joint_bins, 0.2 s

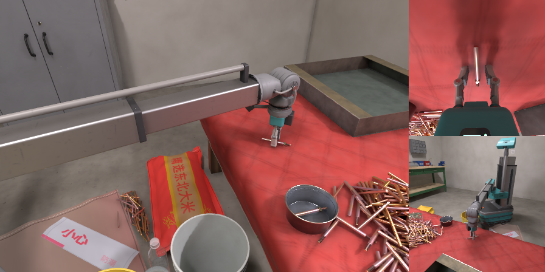R joints -58 304 285 0 -90 52, 620 905 13, 0 0 -100, -10 100 0, 30. Torso joints 158. Camera 816 193 516, -45 69 -56, 85 53 -3

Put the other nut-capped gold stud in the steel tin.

128 128 128 128 128 130 0 128
